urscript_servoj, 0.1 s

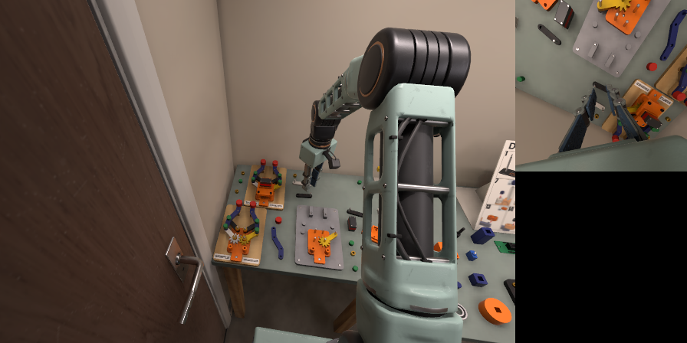R joints -2 46 5 91 -5 44 -37, 574 47 891, 0 0 -100, -72 70 0, 25. Torso joints 400. Base. Camera -1 146 1537, 68 10 -73, 14 -99 0
servoj([-0.0282, 0.7992, 0.0841, 1.5871, -0.0924, 0.7623, -0.6460])
rq_move(209)
set_torso([0.400])
set_base([0.000, 0.000, 0.0000])

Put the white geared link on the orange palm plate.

servoj([-0.0165, 0.8377, 0.1230, 1.5164, -0.1332, 0.7987, -0.7645])
rq_move(214)
